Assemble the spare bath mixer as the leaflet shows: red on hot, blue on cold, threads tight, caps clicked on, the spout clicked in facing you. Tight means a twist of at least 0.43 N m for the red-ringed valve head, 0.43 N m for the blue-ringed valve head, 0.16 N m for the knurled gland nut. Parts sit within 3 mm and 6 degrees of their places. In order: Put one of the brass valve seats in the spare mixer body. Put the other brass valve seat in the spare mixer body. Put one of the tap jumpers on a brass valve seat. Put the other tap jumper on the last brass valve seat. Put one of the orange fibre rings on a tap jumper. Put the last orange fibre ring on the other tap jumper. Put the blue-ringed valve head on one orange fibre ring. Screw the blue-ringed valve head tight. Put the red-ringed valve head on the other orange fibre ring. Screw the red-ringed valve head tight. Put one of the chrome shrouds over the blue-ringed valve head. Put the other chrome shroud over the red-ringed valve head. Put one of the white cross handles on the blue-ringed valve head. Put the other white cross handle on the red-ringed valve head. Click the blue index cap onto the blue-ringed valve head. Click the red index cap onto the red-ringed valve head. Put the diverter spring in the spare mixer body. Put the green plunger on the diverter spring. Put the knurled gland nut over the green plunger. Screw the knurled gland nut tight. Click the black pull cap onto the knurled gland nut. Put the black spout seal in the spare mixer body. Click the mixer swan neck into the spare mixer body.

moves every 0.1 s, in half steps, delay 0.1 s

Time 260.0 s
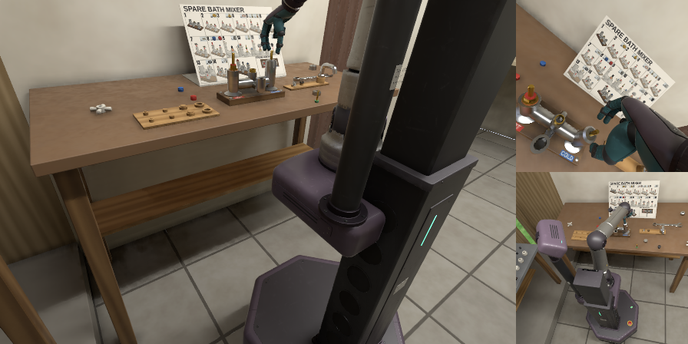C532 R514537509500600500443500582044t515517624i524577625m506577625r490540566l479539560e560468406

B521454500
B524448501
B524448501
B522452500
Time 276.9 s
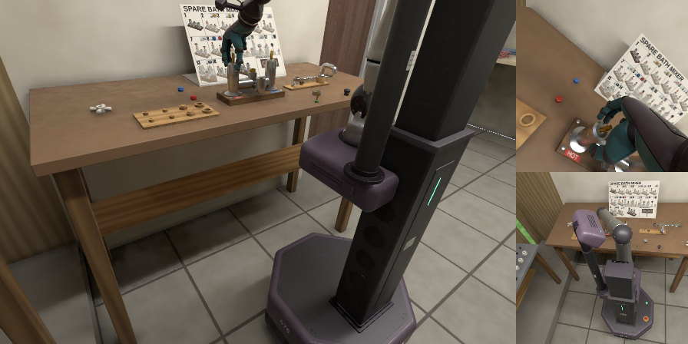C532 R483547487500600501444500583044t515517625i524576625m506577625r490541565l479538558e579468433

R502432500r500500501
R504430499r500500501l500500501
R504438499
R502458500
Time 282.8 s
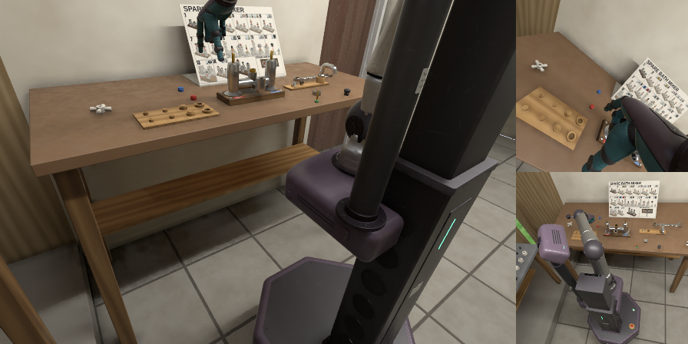C532 R470534453500600501444499583071t515488623i515605624m506543574r490540566l478539560e568468394

hold
hold
hold
hold
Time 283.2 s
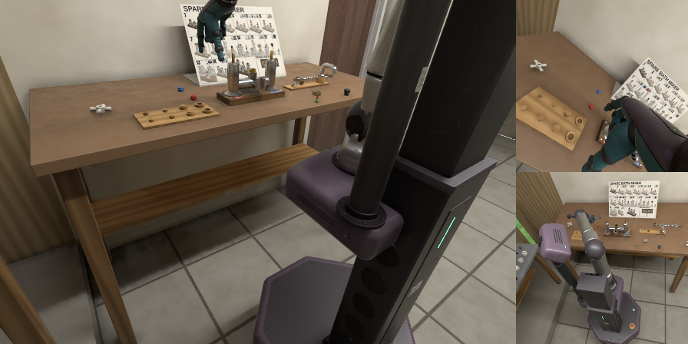C532 R470534453500600501444500583071t515488623i515605624m506543574r490540566l478539560e568468395

hold
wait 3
R490490500500498500500t500510502i500483502
R475482498500496500500t500511502i500482502
R443482495500492500500t500512501i500485501
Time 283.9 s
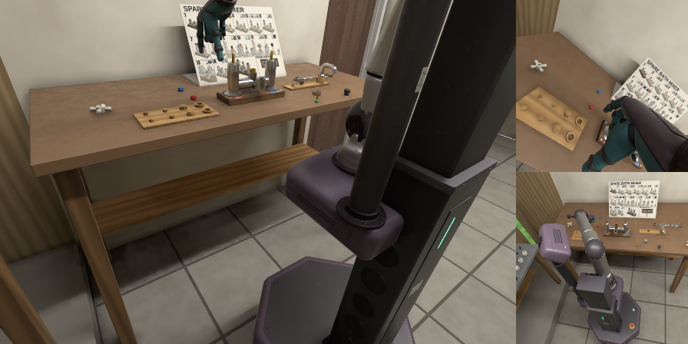C532 R469533453500600501443500582061t515493624i515596625m506543574r490540566l478539560e568468395

R414484493500488500500t500510500i500489500
R381492493500484500500t500509500i500489500
R356502490500480500500t500509500i500489500
R343512489498478500500t500510500i500489500
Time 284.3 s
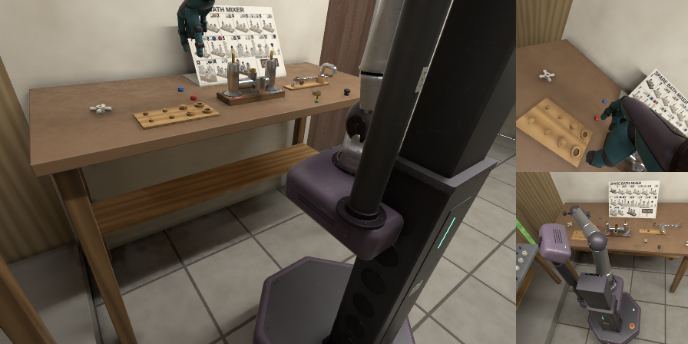C532 R455532452500600501438500578041t515506625i515580626m506543574r490540566l478539560e562469406

R337520489499476502500t500509500i500495500
R337528489500476502500t500508500i500496500
R339536488500478502500t500509500
R341548486500478502500t500500499i500495499
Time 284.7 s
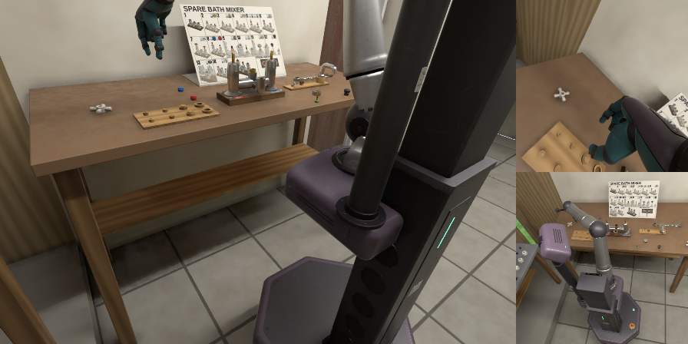C532 R429535450501600500428501570026t515516625i516572626m506543574r490540566l478539560e542475423

R345558487500478502500t500506499i500490498m500500498r500500498l501500498
R354570489500480502500t500503499i500497499m500501500r500499500l501500500
R364580491500480502500t500510499i500494499m500500499r500500498l500500499
R390588493500484502500t500501500i500503501m500500501r500500501l500500501
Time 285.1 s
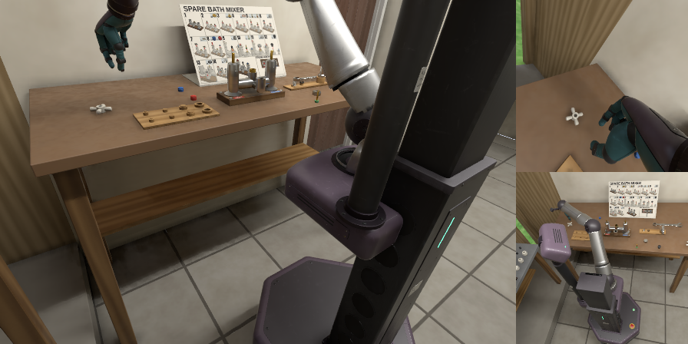C532 R405545448501600500421501561018t515522624i516566624m506544573r490540565l479539559e520489430

R416588493500488502500t500500501i499505501m500500501e424584508
R450576495501492504500
R473560498
R490536500i500501500
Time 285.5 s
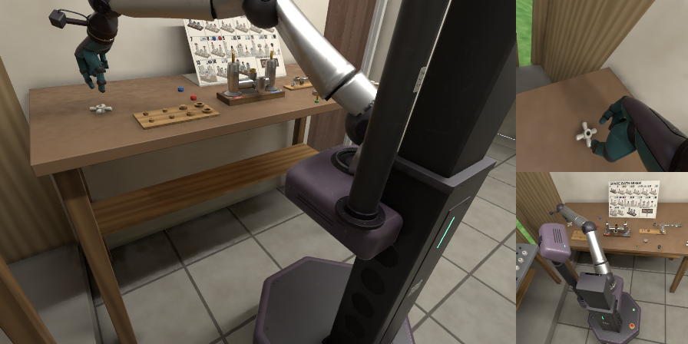C532 R391559447501600500417501556019t515523625i515570625m506544574r490540566l479539559e505503431

hold
hold
hold
hold
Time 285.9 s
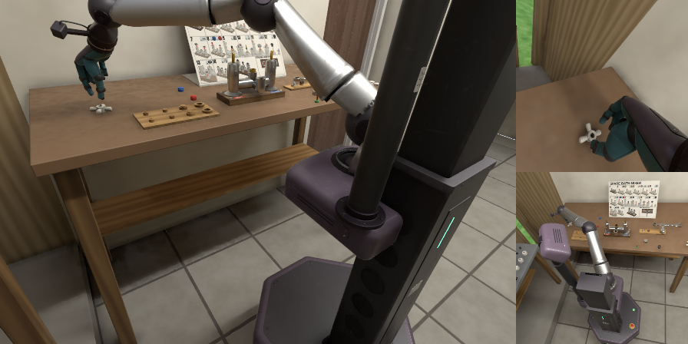C532 R390563447500600500417500555019t515523625i515571625m506544574r490540566l479539560e504505432

hold
hold
hold
R504494499
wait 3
R504504501
R505514505
R506528507
